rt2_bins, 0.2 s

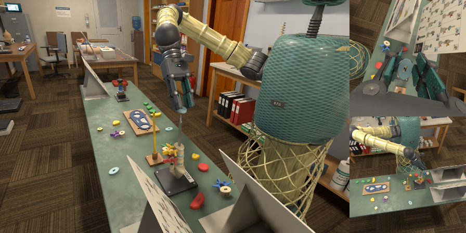R 702 -87 1073, 12 55 -83, 98 -20 0, 32. Base. Camera 1103 365 1316, -57 -70 -44, -78 62 3

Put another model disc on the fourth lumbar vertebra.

0 128 128 122 128 128 128 205 128 128 128
